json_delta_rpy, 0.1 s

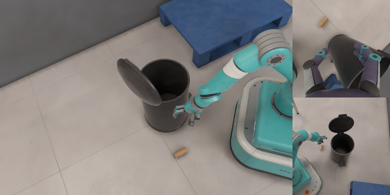R 470 154 322, 39 10 -92, 92 8 40, 60, tips 0 -38 122, 10 37 123, -10 37 123. Camera 370 650 1360, 24 -45 -86, -95 -30 -10

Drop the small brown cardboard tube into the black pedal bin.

{"arm": {"position": {"x": -1.1, "y": 6.1, "z": -17.8}, "rotation": {"roll": 0.5, "pitch": 2.6, "yaw": -5.6}}}
